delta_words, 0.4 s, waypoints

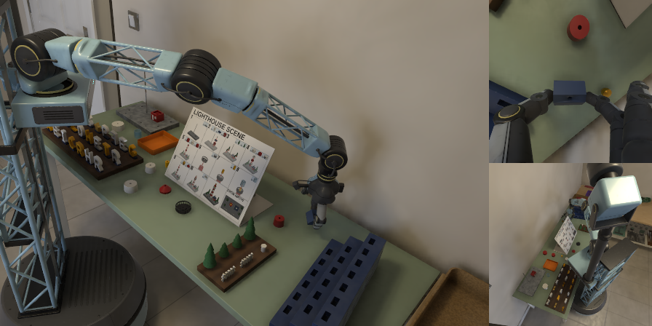R 319 883 1083, 0 99 14, 1 -14 99, 53, tips 0 -42 176, 30 111 168, 0 35 178, -30 117 164. Base. Camera 951, 4 54 84, 100 -8 0

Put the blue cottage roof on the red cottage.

R left 22 up 110 away 37 ccw 4 tipleft 1 close 15t500508499i500498501m500489498r500487509 B500500500
